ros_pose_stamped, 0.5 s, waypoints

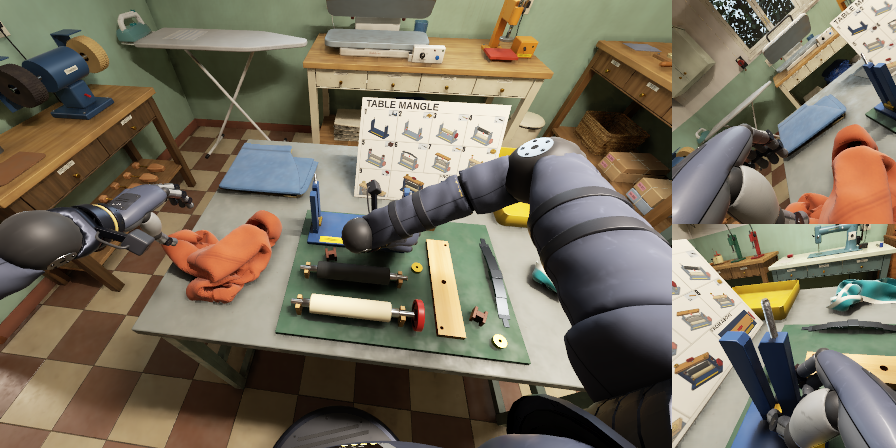R 558 -268 65, 69 -24 -69, -32 -95 0, 2, tips 18 33 122, 19 55 121, 7 45 63, -10 43 56, -22 41 51. L 534 236 209, 33 -11 -94, -89 31 -35, 66, tips 15 -6 125, 21 -87 125, 4 -87 125, -12 -88 122, -27 -88 109. Base. Camera 123 -13 613, 65 -12 -75, -18 -98 0
right_pose: {position: {x: 0.5583, y: -0.2684, z: 0.0652}, orientation: {x: 0.906, y: -0.151, z: 0.389, w: 0.066}}
right_gripper: {position: 0.0023}
right_thumb: {thumb_x: 0.0181, thumb_y: 0.0325, thumb_z: 0.1223}
right_index: {index_x: 0.0186, index_y: 0.0550, index_z: 0.1212}
right_middle: {middle_x: 0.0066, middle_y: 0.0446, middle_z: 0.0627}
right_ring: {ring_x: -0.0099, ring_y: 0.0427, ring_z: 0.0563}
right_little: {little_x: -0.0216, little_y: 0.0415, little_z: 0.0514}
left_pose: {position: {x: 0.5340, y: 0.2358, z: 0.2087}, orientation: {x: -0.570, y: 0.803, z: -0.143, w: 0.102}}
left_gripper: {position: 0.0659}
left_thumb: {thumb_x: 0.0152, thumb_y: -0.0063, thumb_z: 0.1245}
left_index: {index_x: 0.0210, index_y: -0.0872, index_z: 0.1254}
left_middle: {middle_x: 0.0041, middle_y: -0.0873, middle_z: 0.1253}
left_ring: {ring_x: -0.0124, ring_y: -0.0881, ring_z: 0.1215}
left_little: {little_x: -0.0270, little_y: -0.0882, little_z: 0.1095}
base: {forward: 0.0000, left: 0.0000, turn_left: 0.000}

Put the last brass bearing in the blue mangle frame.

right_pose: {position: {x: 0.5572, y: -0.2680, z: 0.0533}, orientation: {x: 0.912, y: -0.151, z: 0.378, w: 0.062}}
right_gripper: {position: 0.0223}
right_thumb: {thumb_x: 0.0151, thumb_y: 0.0245, thumb_z: 0.1243}
right_index: {index_x: 0.0143, index_y: 0.0743, index_z: 0.1259}
right_middle: {middle_x: 0.0057, middle_y: 0.0442, middle_z: 0.0754}
right_ring: {ring_x: -0.0098, ring_y: 0.0410, ring_z: 0.0641}
right_little: {little_x: -0.0212, little_y: 0.0397, little_z: 0.0584}
left_pose: {position: {x: 0.5364, y: 0.2351, z: 0.2078}, orientation: {x: -0.570, y: 0.803, z: -0.142, w: 0.101}}
left_gripper: {position: 0.0662}
left_thumb: {thumb_x: 0.0153, thumb_y: -0.0064, thumb_z: 0.1245}
left_index: {index_x: 0.0209, index_y: -0.0874, index_z: 0.1254}
left_middle: {middle_x: 0.0041, middle_y: -0.0874, middle_z: 0.1252}
left_ring: {ring_x: -0.0124, ring_y: -0.0887, ring_z: 0.1215}
left_little: {little_x: -0.0275, little_y: -0.0903, little_z: 0.1087}
base: {forward: 0.0004, left: 0.0000, turn_left: 0.000}
